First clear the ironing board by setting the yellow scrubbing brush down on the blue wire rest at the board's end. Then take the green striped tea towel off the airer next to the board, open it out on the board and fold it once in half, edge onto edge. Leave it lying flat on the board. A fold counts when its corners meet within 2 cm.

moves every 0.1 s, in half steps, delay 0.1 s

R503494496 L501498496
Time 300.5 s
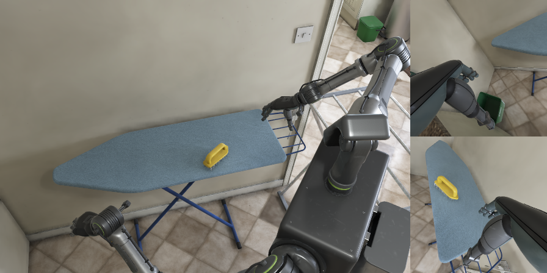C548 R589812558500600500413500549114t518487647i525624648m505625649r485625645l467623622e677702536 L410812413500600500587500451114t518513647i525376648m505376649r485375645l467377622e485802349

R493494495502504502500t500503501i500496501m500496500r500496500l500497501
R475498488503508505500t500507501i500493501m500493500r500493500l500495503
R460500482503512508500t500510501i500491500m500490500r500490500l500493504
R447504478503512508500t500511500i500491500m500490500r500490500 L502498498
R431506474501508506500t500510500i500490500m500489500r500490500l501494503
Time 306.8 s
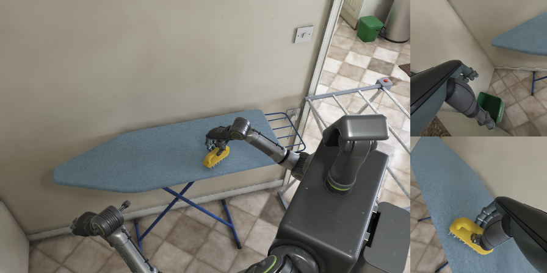C548 R517840537500600500424500565020t519536648i525574649m505574649r485573644l467572630e614817495 L410812412500600500587500451114t518513647i525376648m505376649r485375645l467377622e485802349

R540438520500488500500
R562434533498480500500
R590448547498470500500
R609466556498462500500
R622482562498456500500
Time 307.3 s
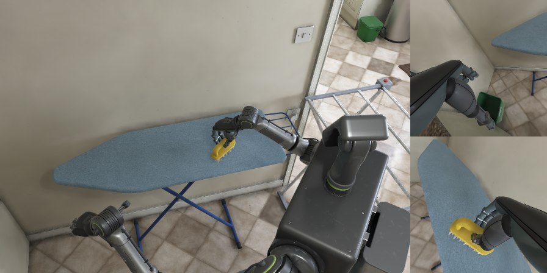C548 R527830543500600500417500555020t519537647i525575649m505574649r485573645l467572630e624809507 L410812412500600500587500451114t518513647i525376648m505376649r485375645l467377622e485802349

R630490565498452502500
R635492570500450502500
R645494574500450502500t500527490i499483494
R650494578500454502500
R656494581500458500500
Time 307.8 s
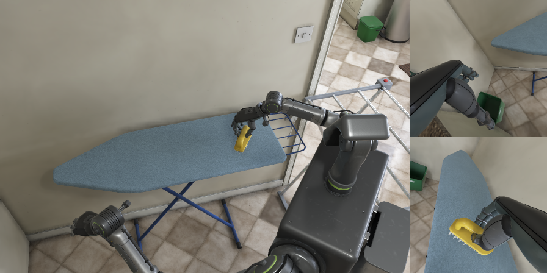C548 R556829558500600500402500521020t519537647i525575649m505574649r485573645l467572630e663777527 L410812413500600500587500451114t518513647i525376648m505376649r485375645l467377622e485802349

R656492583502464500500
R656492583502470498500
R656494583502474498500
R654494583501474496500
R650498580501472496500
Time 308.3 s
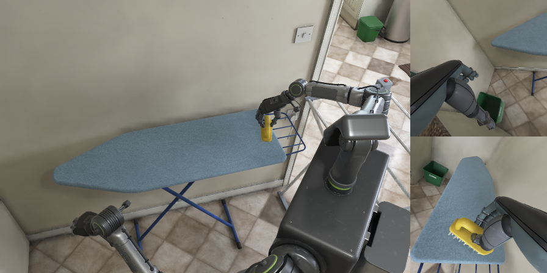C548 R587829575501600500400501499020t519537647i525575649m505574649r485573645l467572630e679750532 L410812413500600500587500451114t518513647i525376648m505376649r485375645l467377622e485802349

R639506573498468498500
R620522562500468500500
R596544548500470502500
R570560532499476504500
R544566518500482502500t499527490
